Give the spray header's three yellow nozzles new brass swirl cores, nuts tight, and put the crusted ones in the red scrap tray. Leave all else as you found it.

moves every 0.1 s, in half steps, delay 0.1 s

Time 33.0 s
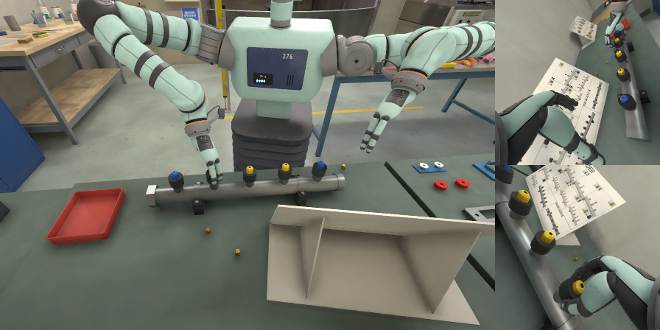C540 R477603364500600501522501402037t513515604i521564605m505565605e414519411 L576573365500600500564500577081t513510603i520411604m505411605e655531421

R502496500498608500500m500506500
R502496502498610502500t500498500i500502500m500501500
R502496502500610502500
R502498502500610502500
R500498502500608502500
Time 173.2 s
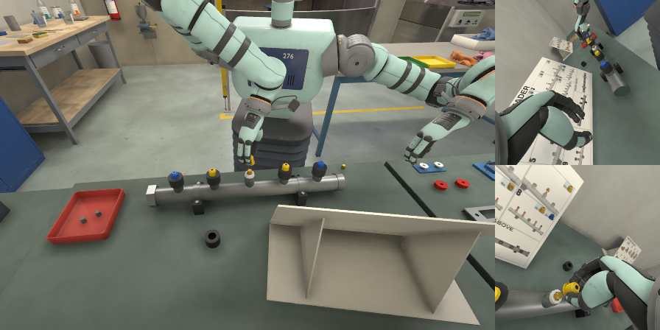C540 R503591366499600500447500415013t512528604i520553605m506552605e456503395 L604583360500600500587500550024t512479604i520442605m506442605e655570428

hold
hold
hold
hold
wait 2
R497516504
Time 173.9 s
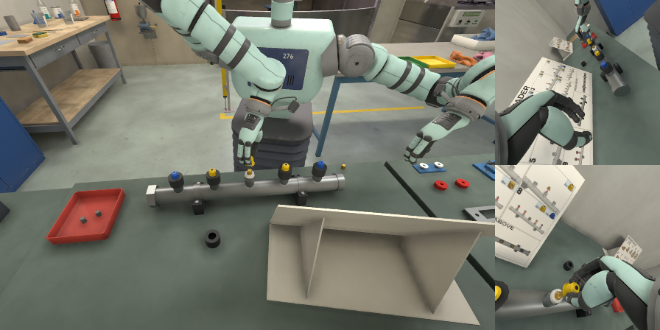C540 R503591366500600500447500415013t512527604i520553605m506552605e455503395 L604583360500600500587500550024t512479604i520442605m506442605e655570428

R497530504
R498526502
R500514502
R500508502
R498506502
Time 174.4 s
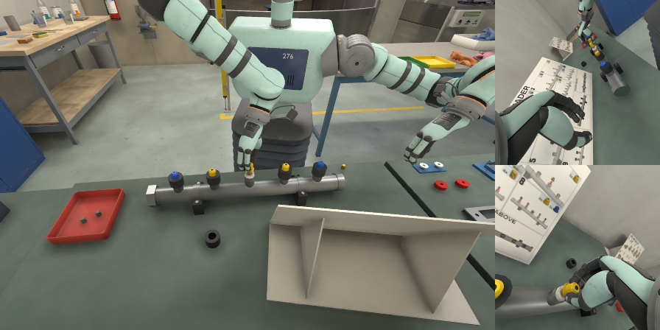C540 R503597367500600500447500415013t512527604i520553605m506552605e457507393 L604583360500600500587500550024t512479604i520442605m506442605e655570428

R497504504
hold
hold
hold
R498504502t501506498m499497498
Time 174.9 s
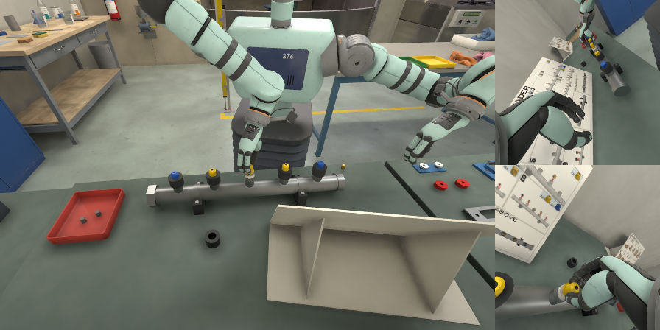C540 R502598367500600500447500415013t512527604i520553605m506552605e457507392 L604583360500600500587500550024t512479604i520442605m506442605e655570428

R498508502
R500506502
hold
hold
hold
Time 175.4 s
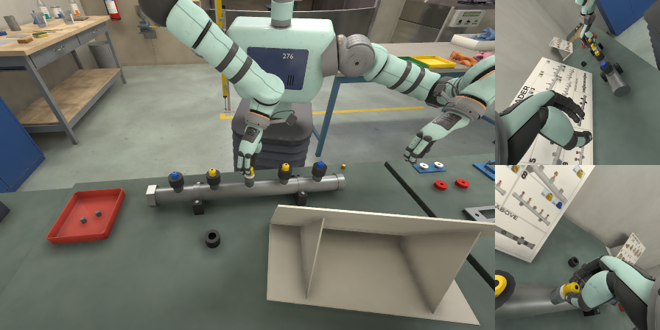C540 R503599367500600500447500415012t513528604i520553605m505552604e458508392 L604583360500600500587500550024t512479604i520442605m506442605e655570428

Rt500503500i500499500m500499500
R498496502498502500500t499500500i500499500m500499500
Rt500499500i500501500m500501500
Rt500498500i500502500m500502500
Rt500498500i500503500m500503500
R497498504500502500500t500497500i500504500m500503500
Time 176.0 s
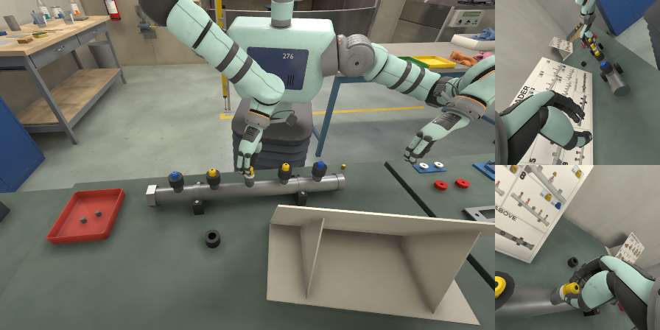C540 R502599366500600500446500416017t512525604i520555605m505554605e458508392 L604583360500600500587500550024t512479604i520442605m506442605e655570428

Rt500491500i500508500m500509500
R500496502t500486500i500513500m500514500
R500486502t500486500i500512500m500513500
R498472502500502500500
R496450499
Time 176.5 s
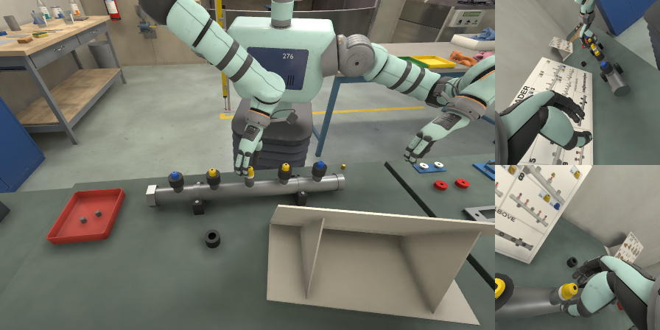C540 R502597366500600500445500416046t512511605i520569605m505569605e458507393 L604583360500600500587500550024t512479604i520442605m506442605e655570428

R491432492500504500500m501501500
R475438467500506500500
R459456440500506500500
R450476425500504500500
R445492418500504500500
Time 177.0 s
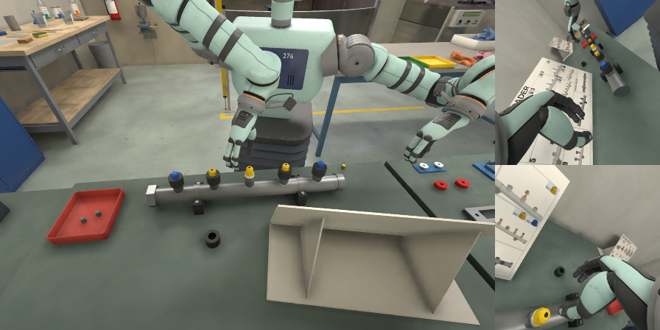C540 R495584355500600500442500419048t512509605i520570605m506570605e449501398 L604583360500600500587500550024t512479604i520442605m506442605e655570428

R443504417498506500500
R447516420498506500500
R453538429498506500500
R459560440498504500500
R470578459498504500500
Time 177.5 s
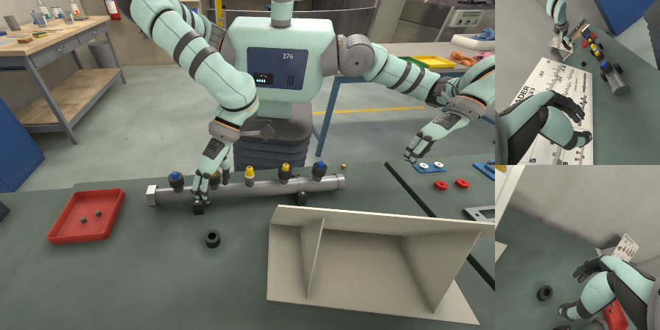C540 R482592334500600501437501422048t512509605i520570605m506570605e445511393 L604583360500600500587500550024t512479604i520442605m506442605e655570428

R482590477498504500500
R491594490498504502500e511576471
R498588500498506500500e512568478
R499566504498506500500e513552484
R499540504498504500500
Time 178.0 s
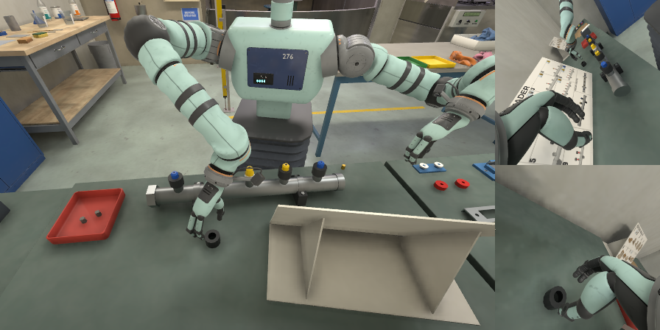C540 R479615330500600501434501425048t512509605i520570605m506570605e448528387 L604583360500600500587500550024t512479604i520442605m506442605e655570428

R499520504
hold
hold
R500496502
hold
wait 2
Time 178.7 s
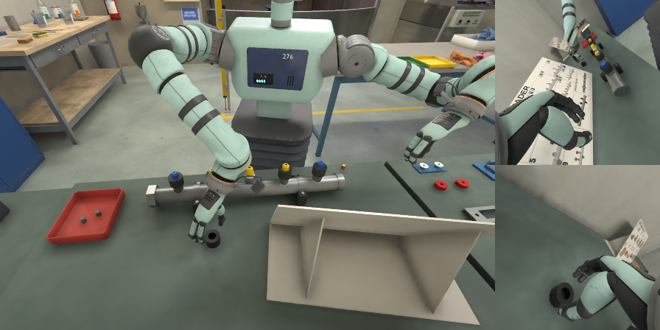C540 R479618330500600500433500426048t512509605i520570605m506570605e448530387 L604583360500600500587500550024t512479604i520442605m506442605e655570428

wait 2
R499516504
R499534504
R498534502
R498528502
R499514504
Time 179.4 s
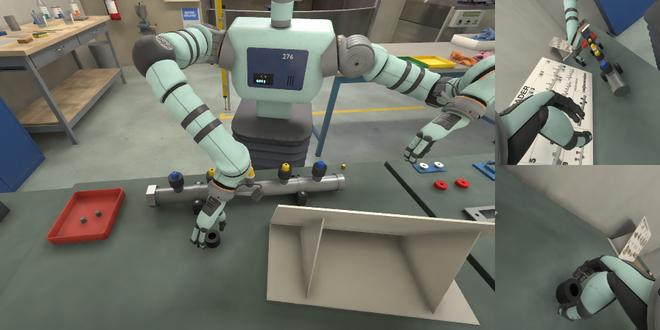C540 R479625330500600501433500426048t512509605i520570605m506570605e449535386 L604583360500600500587500550024t512479604i520442605m506442605e655570428

hold
hold
hold
Rt501503500i500497500m500497500
Rt501509500i500492500m500492500
Rt500512500i500488500m500488500
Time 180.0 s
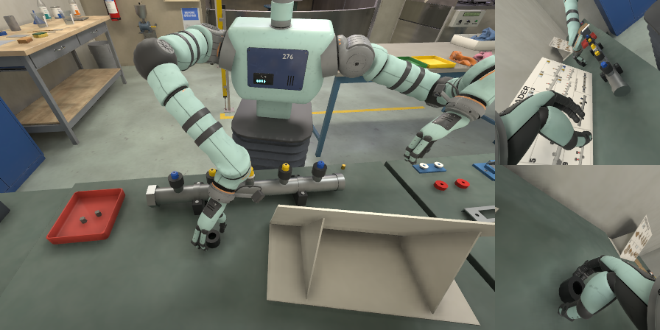C540 R479626330500600500433500426043t513511605i520567605m506567605e450536386 L604583360500600500587500550024t512479604i520442605m506442605e655570428

R498496502500498500500t500502500i500497500m500497500
Rt500505499i500498499m500498499
Rt501509498i499498499m499498499
hold
R498498502498498500500t500509499i499496500m500495500
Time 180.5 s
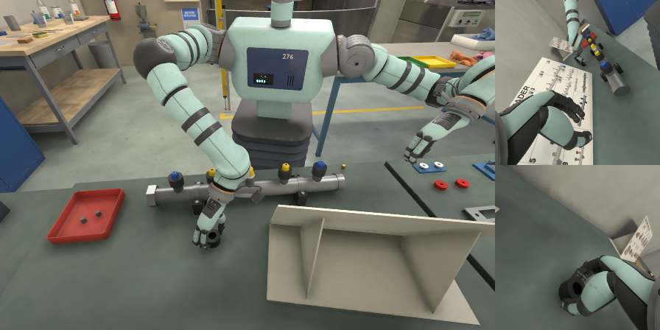C540 R479626330500600500434500425032t513518604i520562605m505563605e449535386 L604583360500600500587500550024t512479604i520442605m506442605e655570428

Rt500506499i500496500m500495499
Rt500504500m500496499
Ri500497499
R500496502500498500500t500505499
Rt500506499
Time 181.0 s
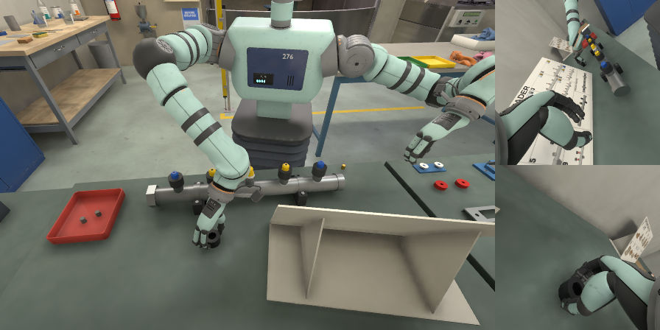C540 R479626330500600500435500424032t513516605i520561605m505562605e449535386 L604583360500600500587500550024t512479604i520442605m506442605e655570428

R499494504500496500500
R497478504500486500500
R498456502500472500500
R500426502500464500500
R499402504500460500500
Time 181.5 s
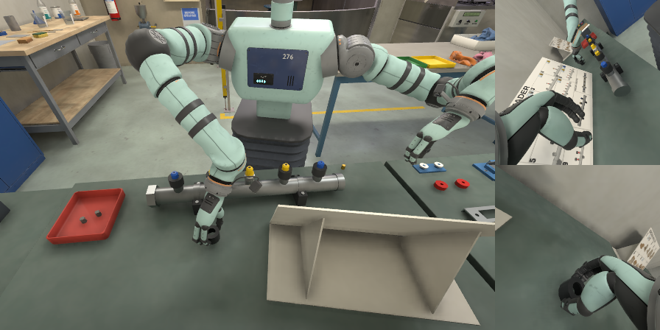C540 R479617330500600500450500413032t513517604i520561605m505562605e444528388 L604583360500600500587500550024t512479604i520442605m506442605e655570428

R501392508500458500500t500508499
R506390513502458498500t500509498i500497500m500496499
R516396527502458498500
R527410547500458500500t500509498i500496500m500495499
R539432567500458500500
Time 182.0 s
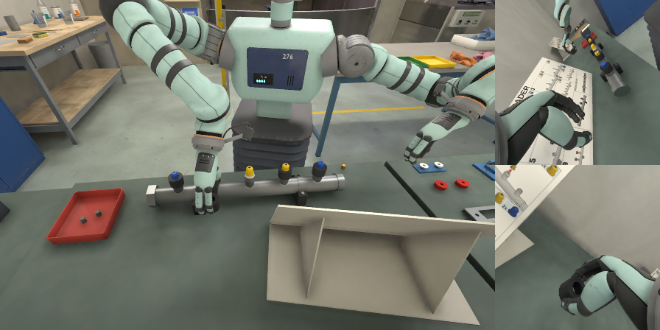C540 R483590336500600499488499401032t513518604i520561605m505562605e433510400 L604583360500600500587500550024t512479604i520442605m506442605e655570428

R549456581502458500500
R554476588502458500500
R555492592502458498500
R554504590502458498500
R549510581502458500500
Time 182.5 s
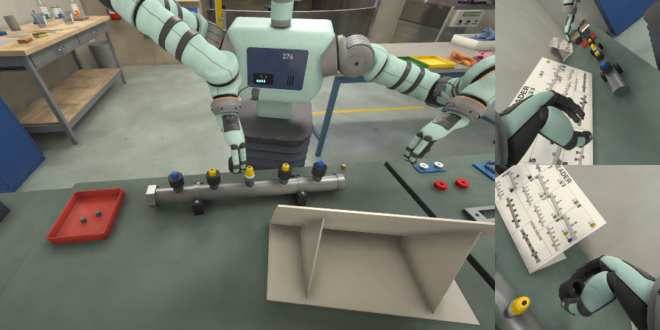C540 R498584359500600499527499404031t513517604i520561605m505562605e430504405 L604583360500600500587500550024t512479604i520442605m506442605e655570428

R533520556502458500500
R515528529502460498500
R504518513502476498500
hold
Rt500506499i499497499m500496499
